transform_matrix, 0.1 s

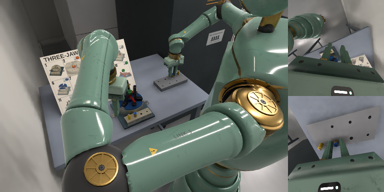R 385 -340 43, 0 0 -100, 57 82 0, 23. L 400 262 277, -1 0 -100, 96 28 -1, 28. Base. Camera 136 562 685, 33 -67 -67, -90 -44 0
right matrix: -0.822 0.569 -0.003 0.385 0.569 0.822 0.004 -0.340 0.005 0.001 -1.000 0.043; gripper: 0.023
left matrix: -0.279 0.960 -0.012 0.400 0.960 0.279 0.000 0.262 0.003 -0.012 -1.000 0.277; gripper: 0.028
base: 0.000 0.000 0.000

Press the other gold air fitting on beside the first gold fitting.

right matrix: -0.822 0.569 -0.003 0.386 0.569 0.822 0.004 -0.340 0.004 0.002 -1.000 0.044; gripper: 0.000
